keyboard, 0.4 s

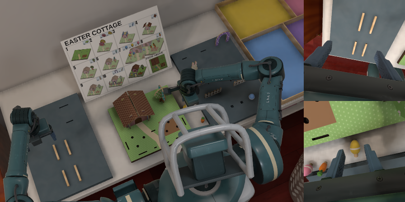R 84 1574 827, 0 100 0, -38 0 93, 41. L -457 1397 588, 0 100 0, 91 0 41, 90. Base. Camera 1614, -4 88 47, 100 4 0

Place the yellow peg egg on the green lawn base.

R> d1 f17 w1
